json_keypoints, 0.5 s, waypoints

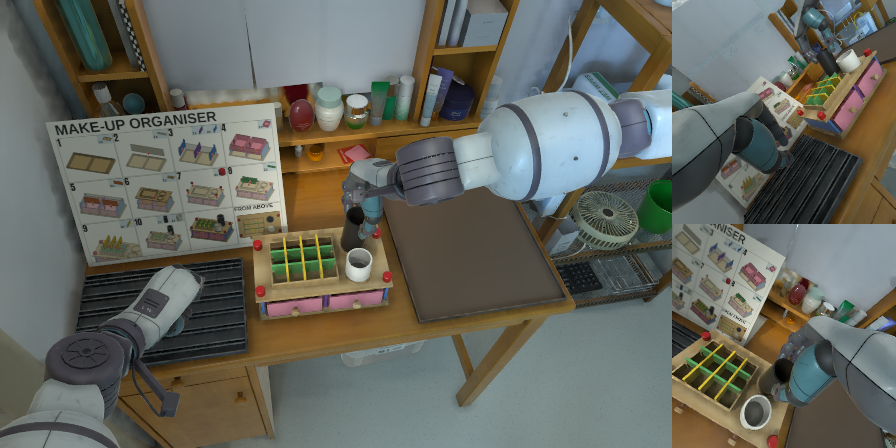R 695 169 918, -2 14 -99, 99 -14 -4, 39, tips 21 27 153, 33 87 155, 8 86 154. L 652 503 890, 39 -13 -91, -66 65 -38, 2, tips 21 -42 153, 24 -75 155, 9 -54 93. Base. Camera 223 442 1605, 55 -26 -79, -39 -92 4
{"right": {"points": [697.0, 151.5, 1037.1, 665.8, 172.8, 919.4, 724.5, 164.3, 917.3], "thumb": [21.2, 26.7, 152.9], "index": [33.5, 87.2, 154.5], "middle": [8.5, 85.8, 154.3]}, "left": {"points": [604.5, 518.5, 999.2, 644.7, 510.0, 885.8, 659.2, 495.7, 894.2], "thumb": [21.1, -41.9, 153.4], "index": [23.9, -74.6, 154.6], "middle": [8.5, -54.1, 92.6]}, "base": [0.0, 0.0, 0.000]}

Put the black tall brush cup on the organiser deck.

{"right": {"points": [699.2, 167.6, 1031.2, 673.9, 177.4, 912.2, 718.2, 170.9, 910.6], "thumb": [22.2, 40.0, 150.5], "index": [32.8, 79.7, 153.5], "middle": [9.1, 81.1, 153.1]}, "left": {"points": [604.5, 518.3, 999.2, 644.6, 509.9, 885.9, 659.2, 495.5, 894.3], "thumb": [21.1, -42.0, 153.4], "index": [23.8, -74.6, 154.6], "middle": [8.5, -54.1, 92.7]}, "base": [0.0, 0.1, 0.000]}
